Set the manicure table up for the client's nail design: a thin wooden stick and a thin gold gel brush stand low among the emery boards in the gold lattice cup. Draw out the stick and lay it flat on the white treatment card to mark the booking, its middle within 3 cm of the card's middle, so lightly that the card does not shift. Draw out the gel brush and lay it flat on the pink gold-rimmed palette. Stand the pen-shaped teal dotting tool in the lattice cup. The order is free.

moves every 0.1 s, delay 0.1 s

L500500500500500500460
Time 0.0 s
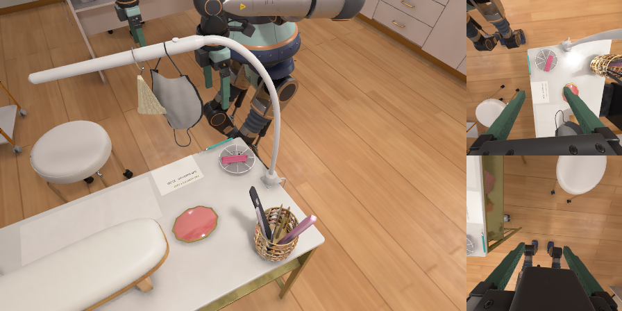C552 R420642470500600499451501587080e415603538 L487628392500600499548499412080e556575408

L500498501500500500460
L500494502500500500460
L500490504500500500463
L501486505
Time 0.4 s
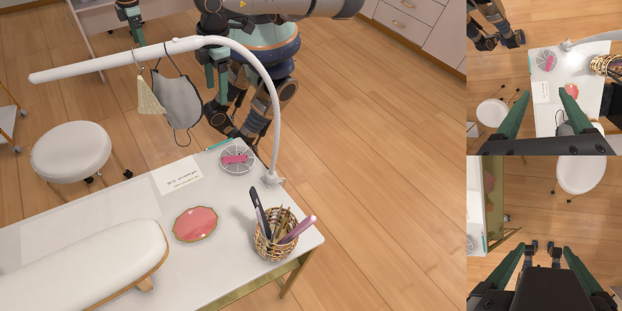C552 R420642470500600499451501587080e415603538 L487624393501600499548499412047e556574409

L501484506
L500484507
L500488505
hold
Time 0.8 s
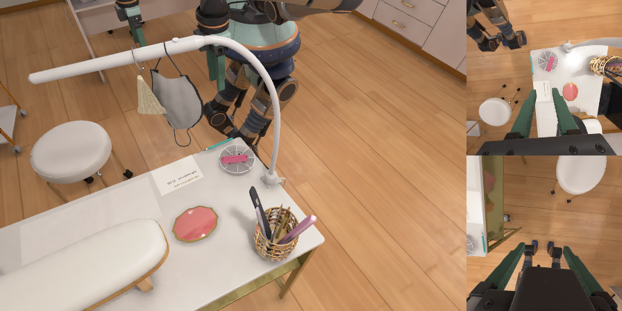C552 R420642470500600499451501587080e415603538 L487619396500600499548499412032e556572410

hold
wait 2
R500499500 L500499500
R500495500e500495500 L500495500e500496500
R500489500e500488500 L500489500e500489500
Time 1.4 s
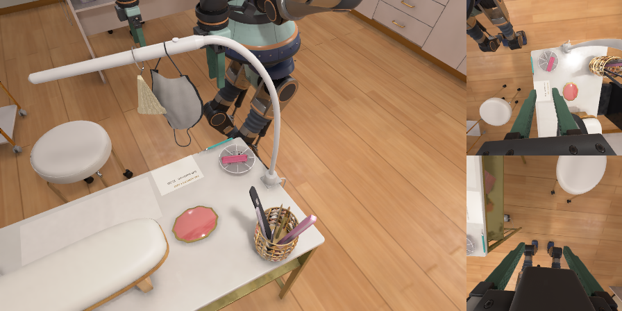C552 R420642470500600499451501587080e416602538 L487618396500600499548499412032e556571410

R500482500e500482500 L500482500e500482500
R500476500e500478499 L500476500e500478501
R500474500e501477499 L500475500e500477501
R500478500e500479500 L500478500e500479500
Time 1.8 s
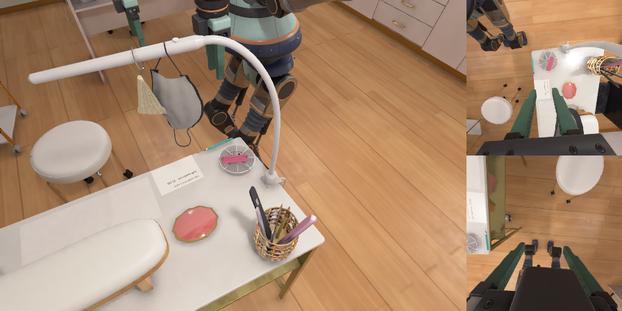C552 R420633470500600499451501587080e416593538 L487609396501600499548499412032e556562411

R500480500e500479500 L500479500e500480500
R500481500e500481500 L500481500e500481500
R500480500e500481500 L500480500e500480500
R500481500e500481500 L500481500e500480500
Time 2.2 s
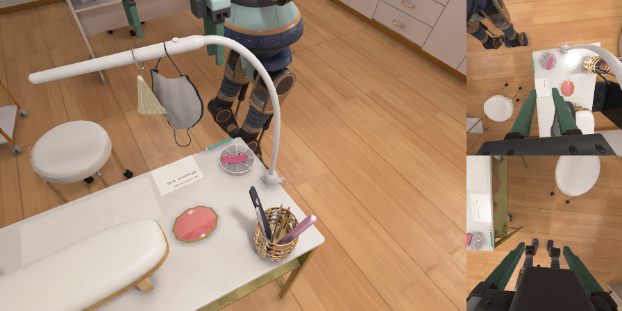C552 R420623470500600499451501587080e416584538 L487600396501600499548499412032e556553411

R500480500e500480500 L500481500e500480500
R500482500e500481500 L500482500e500481499
R500487500e499484501 L500487500e501483498
R500495500e499490502 L500494500
